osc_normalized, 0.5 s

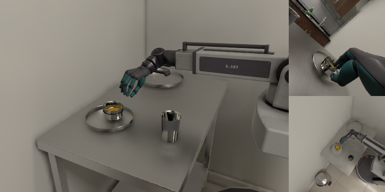R 643 111 86, 25 44 -86, 18 86 48, 21, tips 15 29 122, 21 65 123, 4 65 123, -13 66 120, -28 68 108. Camera 180 906 519, 40 -81 -44, -90 -44 0

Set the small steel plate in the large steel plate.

[0.000, -0.004, -0.180, 0.085, -0.084, 0.161, 0.58, 0.000, 0.000, 0.013, 0.000, 0.010, 0.006, 0.000, 0.008, 0.002, 0.000, 0.000, 0.000, -0.001, 0.008, 0.000]
